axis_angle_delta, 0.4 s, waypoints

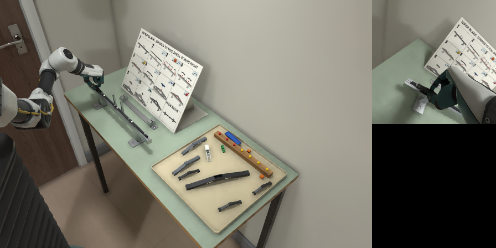R 620 -286 99, 5 -3 -100, 54 -84 5, 2, tips 17 34 124, 17 57 125, 6 45 63, -10 44 56, -22 40 53. Base. Camera -538 -566 916, 73 -7 -68, -10 -99 0

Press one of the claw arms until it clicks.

position: 0.0 0.0 1.0; rotation: -0.35 -0.94 0.04 0.1; gripper: 0.5; thumb: -0.1 -0.1 0.1; index: -0.2 0.5 0.1; middle: 0.0 -0.1 0.5; ring: 0.0 -0.3 0.8; little: 0.0 -0.1 0.4
base: 0.0 0.0 0.0
